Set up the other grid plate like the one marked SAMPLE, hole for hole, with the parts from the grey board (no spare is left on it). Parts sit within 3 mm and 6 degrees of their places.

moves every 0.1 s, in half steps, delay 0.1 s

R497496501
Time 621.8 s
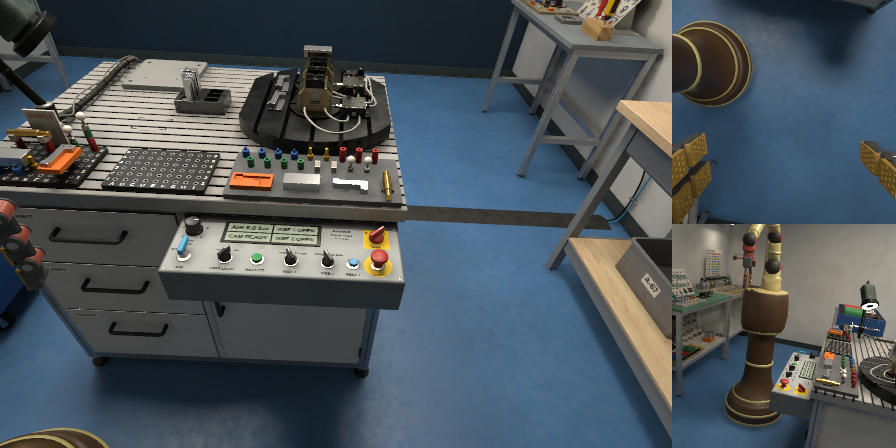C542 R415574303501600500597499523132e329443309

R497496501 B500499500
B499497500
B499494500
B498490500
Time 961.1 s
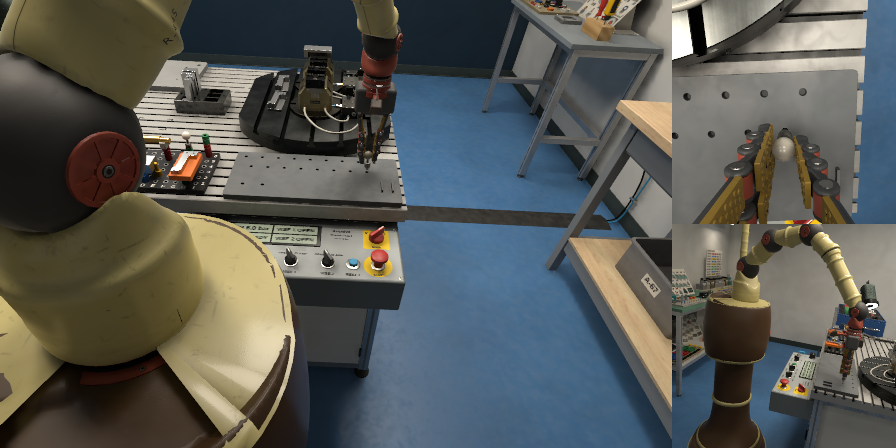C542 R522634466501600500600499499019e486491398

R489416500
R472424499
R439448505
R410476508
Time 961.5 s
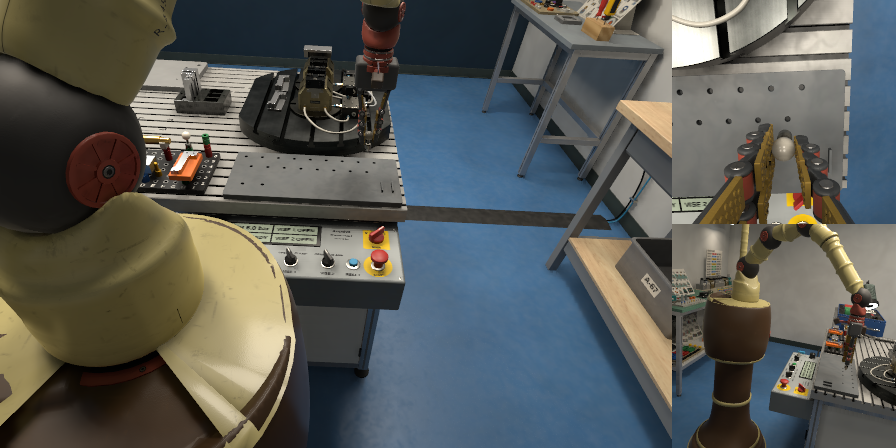C542 R520619466501600501600499499019e483481394

R390494510
R385494510
R385492506
R387490507
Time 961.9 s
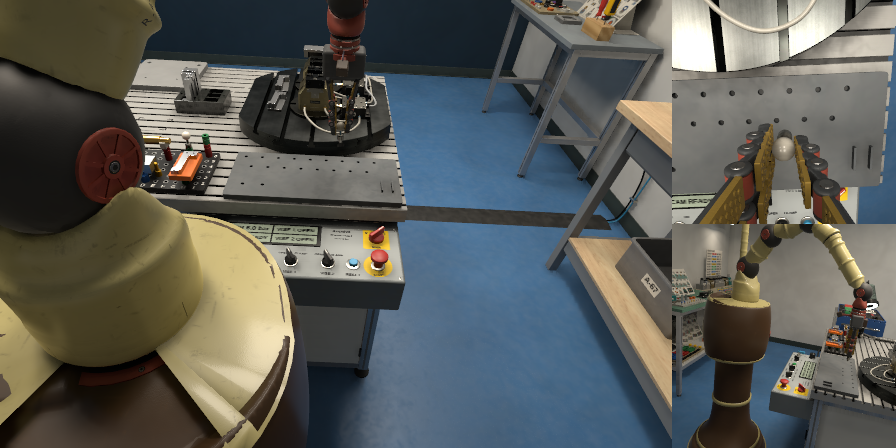C542 R500616468502600500600498499019e472476394

R388490508
R389492512
R388496514
R388500514
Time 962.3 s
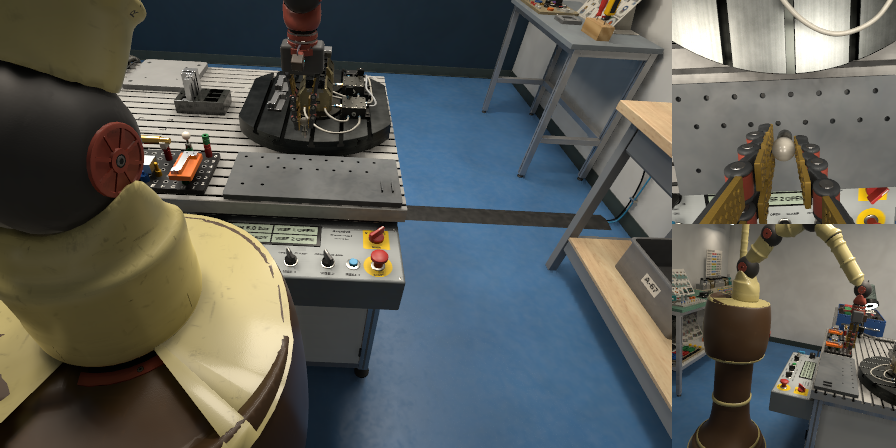C542 R478615470502600500600498499019e460474395

R389502512
R389500512
R389498512
R387498511
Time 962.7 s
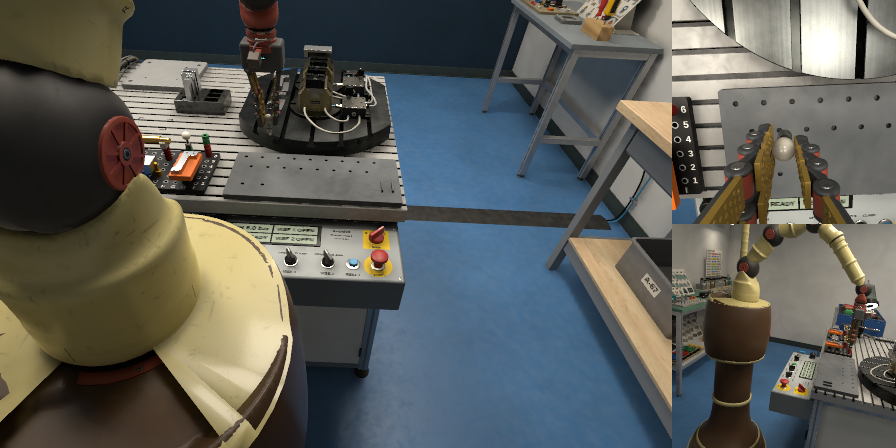C542 R455616474502600500600498499019e449474397

R390498508
R395498508
R410496508
R425496508
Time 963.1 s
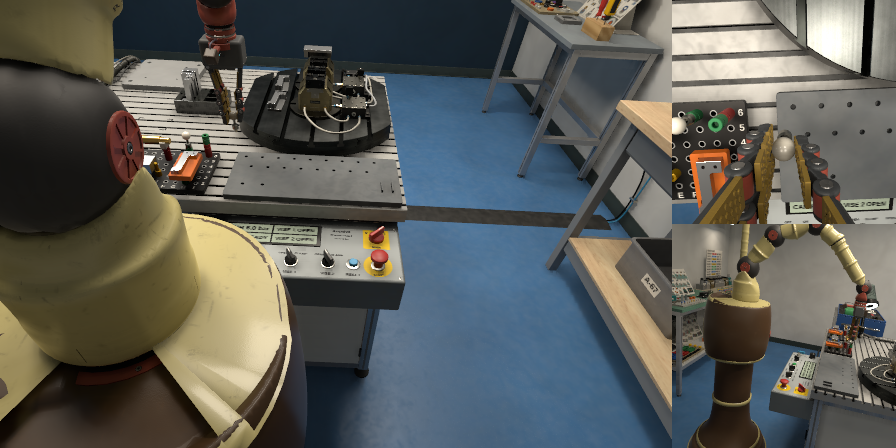C542 R433616476502600500600498499019e437476398

R441496506
R453498504
R462496503
R469496502
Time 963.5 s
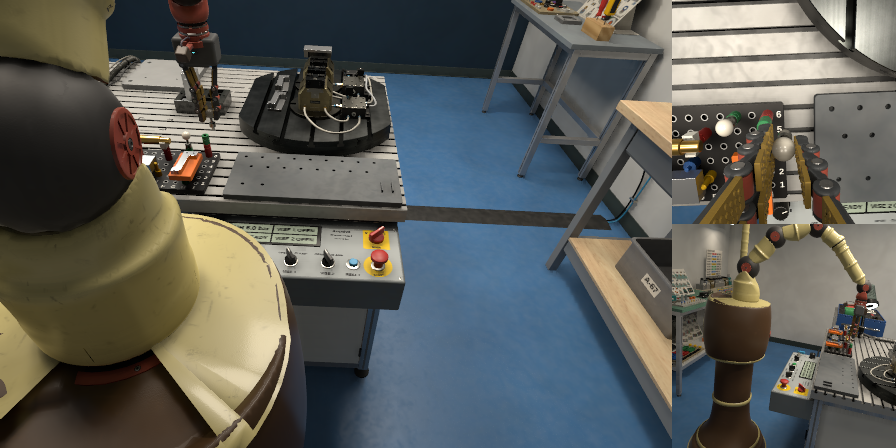C542 R420616477502600500600498499019e430477399

R476496501
R486500498
R492502499
R499506497
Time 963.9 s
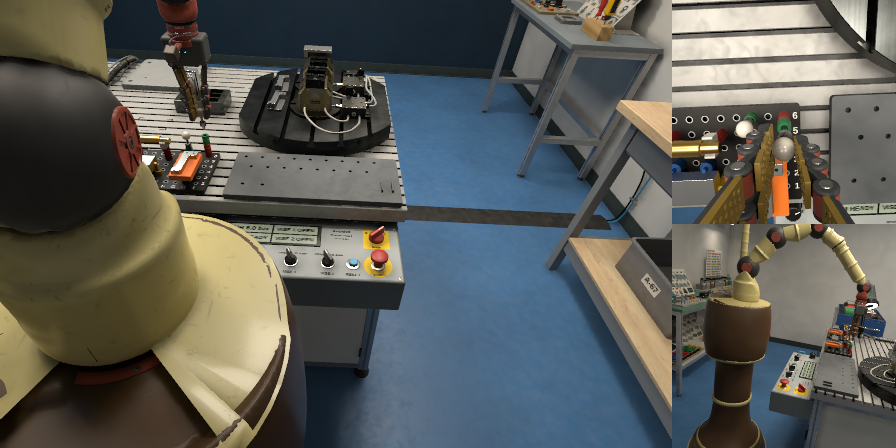C542 R414617478501600500600499499019e427478399

R501506498
R503506499
R503504499
hold
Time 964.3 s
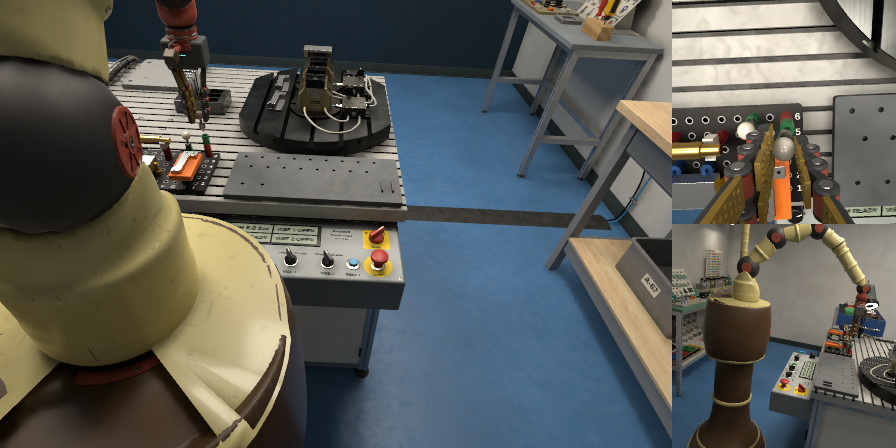C542 R414618478501600500600499499019e427479400

R501498498
hold
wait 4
R505498498
hold
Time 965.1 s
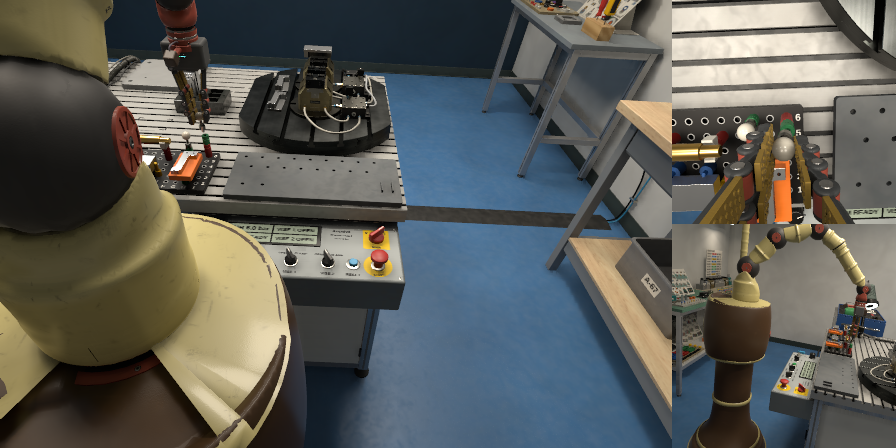C542 R414619478501600500600499499019e427480400

hold
R503496499
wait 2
R503496497
R503496497501500503500
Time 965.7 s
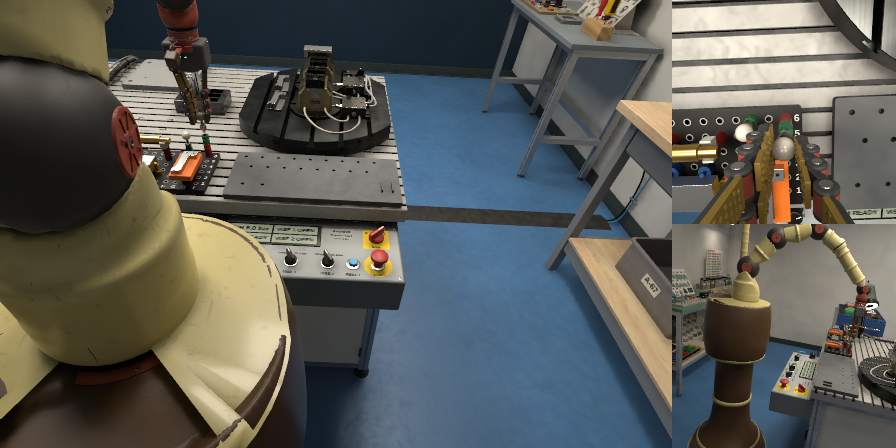C542 R414619478501600500600499499019e427480400

R504498495502500505500
R504500495502500505500
R507500494500500504500
hold
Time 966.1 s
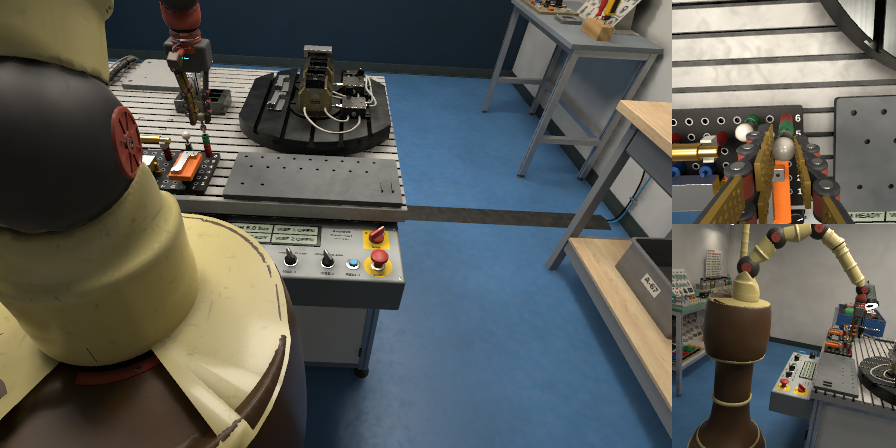C542 R415620478498600501600502499019e428479400

R503496497501502503500
hold
hold
Re497506518
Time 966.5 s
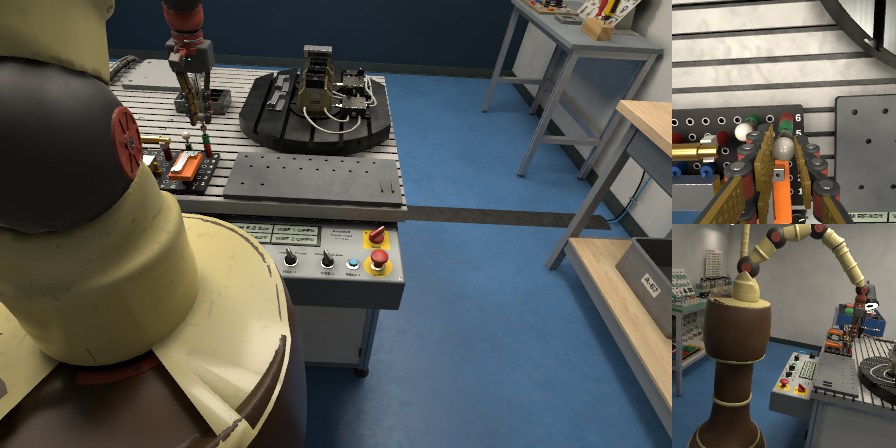C542 R415620478497600501600503499019e429479400

R501498498
R501500498
R502502496
R502502496
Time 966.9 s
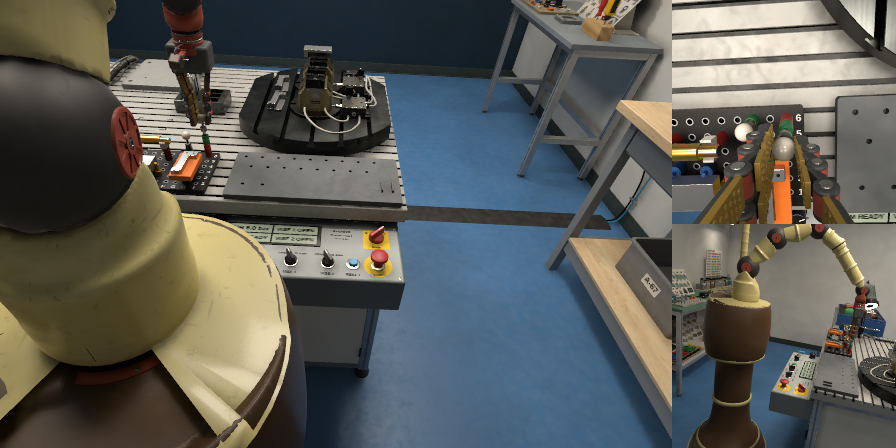C542 R415620478497600501600503499019e429479400

R503502497
R503502499
R503500499
R502502496
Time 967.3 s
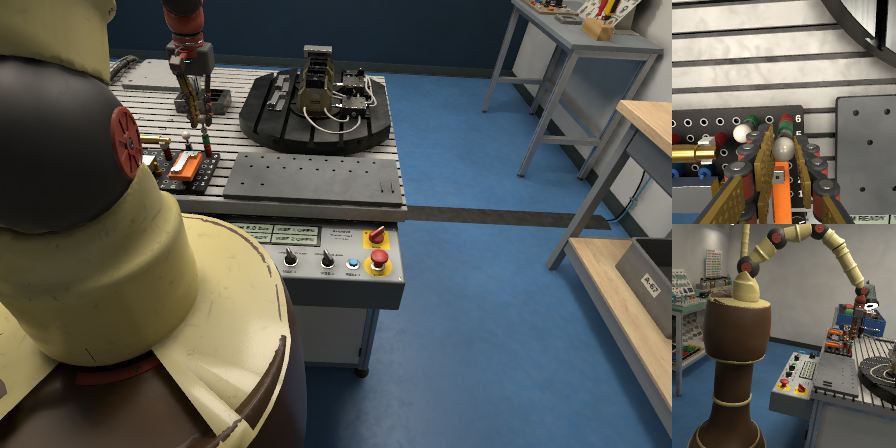C542 R415621478497600501600503499019e429479401

R502502496
R502502496
R501502498
R501502498
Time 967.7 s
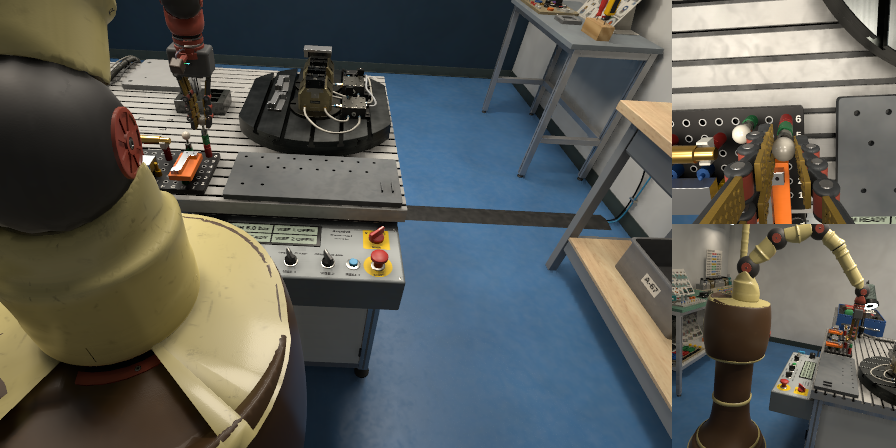C542 R415622477497600501600503499019e429480401

R501502498
R502502496
hold
hold
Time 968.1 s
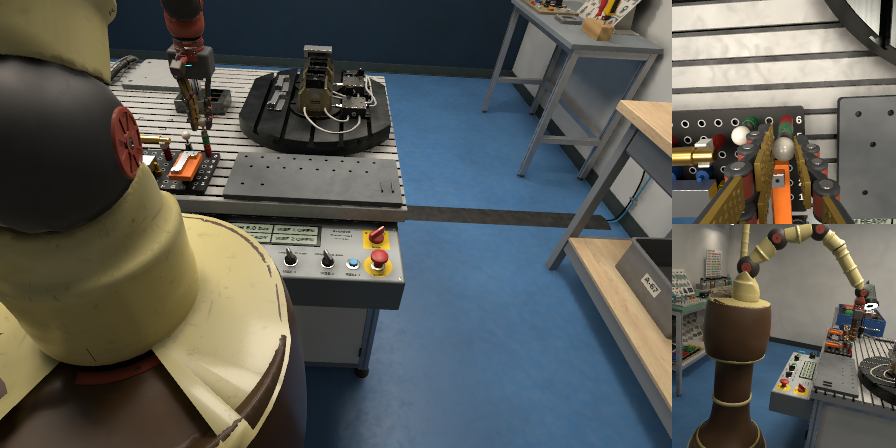C542 R415623478497600501600503499019e429481401

hold
hold
R503500499500500500515
R503500499500500500514
hold
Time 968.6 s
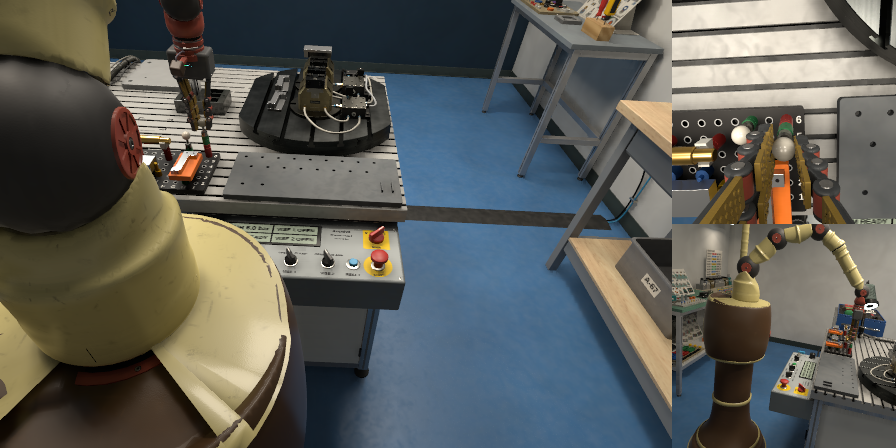C542 R415623478497600502600503499019e429481401

hold
hold
hold
hold
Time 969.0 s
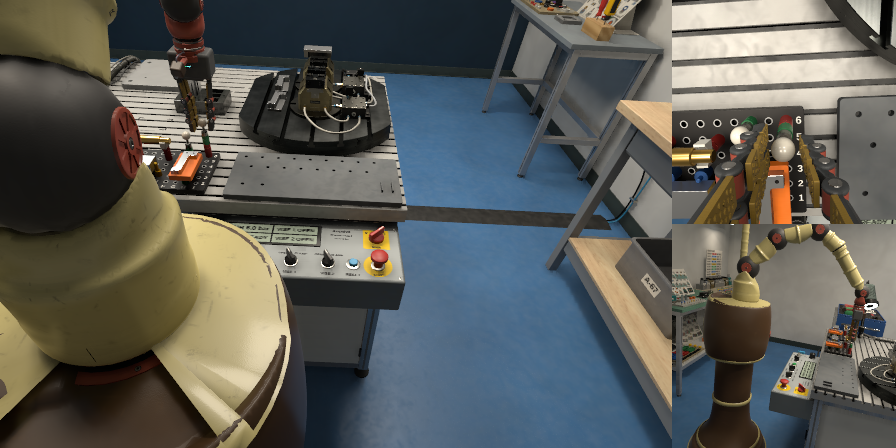C542 R415624478497600501600503499033e429481402

hold
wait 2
R501490498498500499540
R501482498498500499540
R503468499499498497540
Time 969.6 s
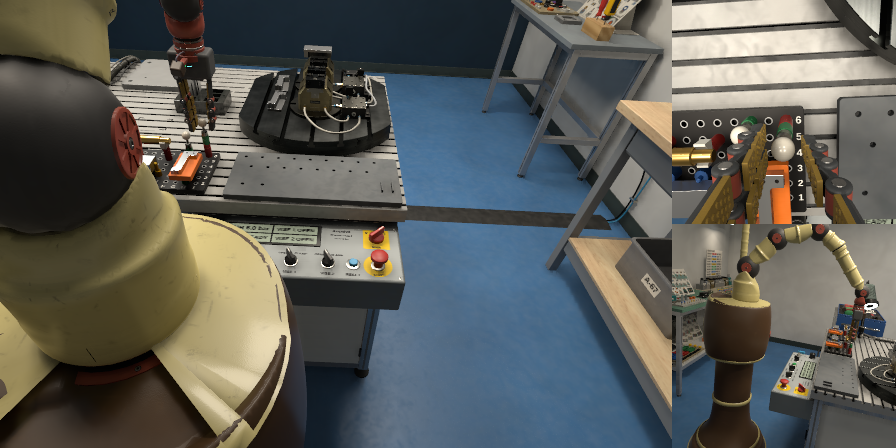C542 R415624477497600501600503499033e429481401

R503458497499498497540
R499446497500500496540
R493444491498500495540
R479454467497500497540
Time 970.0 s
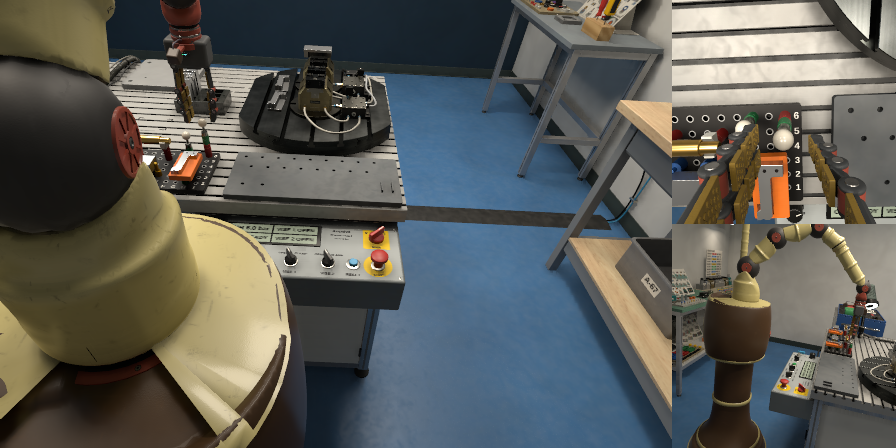C542 R415616477499600500600501499052e428477399

R463470443498500499540
R451484425500500500540
R448488422500500500540
R452492428498500499540
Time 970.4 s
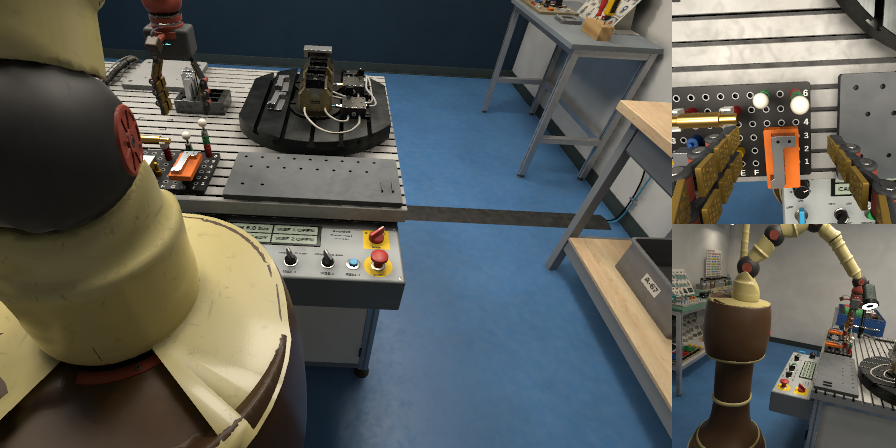C542 R408610468501600500600499499087e425470392

R458494439498500499536
R465496453
R473496461
R478496465
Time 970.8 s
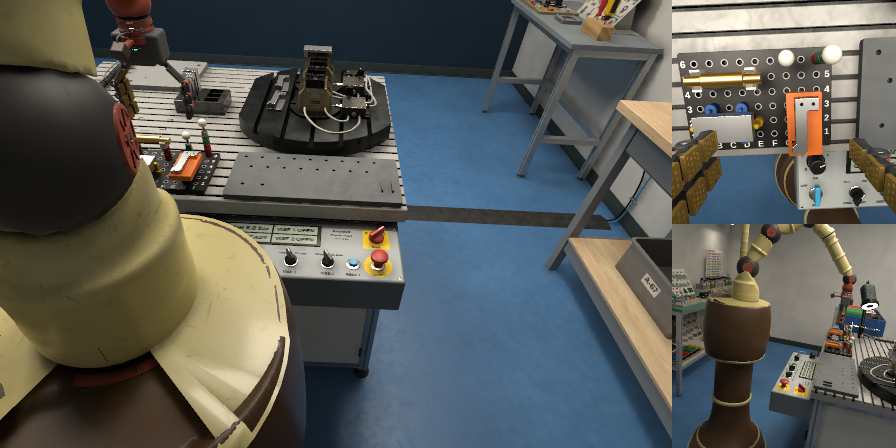C542 R399609456502600500600498499122e420465385

R478494469
R482494475
R486494481
R491496485
